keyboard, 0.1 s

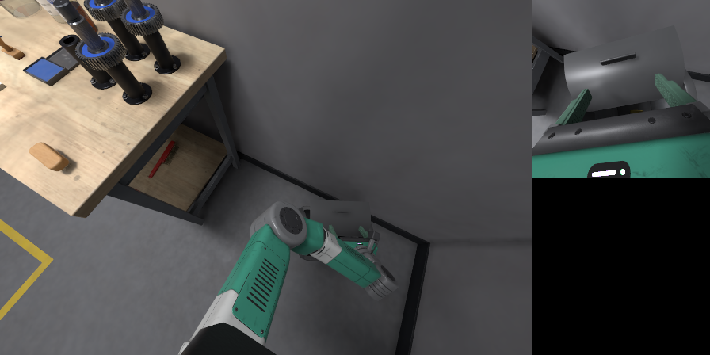R 317 731 64, 2 73 69, 100 0 -4, 110. Base. Camera 1308, 0 93 36, 100 0 0

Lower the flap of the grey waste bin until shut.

> d1 f2 w15 i2
